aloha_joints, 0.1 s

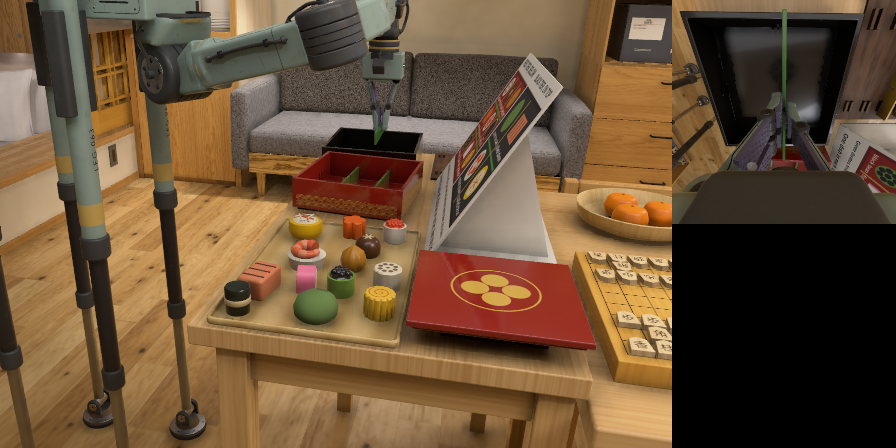R joints 29 103 -78 117 107 -95 0, 584 221 860, 2 0 -100, 100 1 1, 3. Torso joints 557. Base. Camera 751 -1067 1133, -18 91 -37, 98 21 2
[0.499, 1.800, -1.353, 2.037, 1.860, -1.657, -0.003, 0.03, 0.557, 0.000, 0.000, 0.000]

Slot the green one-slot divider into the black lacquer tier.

[0.505, 1.787, -1.358, 2.069, 1.860, -1.651, 0.015, 0.00, 0.557, 0.000, 0.000, 0.000]
